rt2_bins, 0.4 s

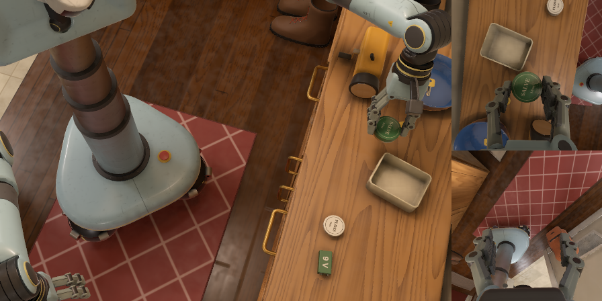R 512 -241 823, -2 0 -100, 0 -100 0, 104. L 519 512 915, 27 -23 -93, -63 -77 1, 54. Camera 787 -3 1847, -37 19 -91, 46 89 0

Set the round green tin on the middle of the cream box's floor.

0 128 128 128 128 129 128 0 184 121 130 129 128 80 145
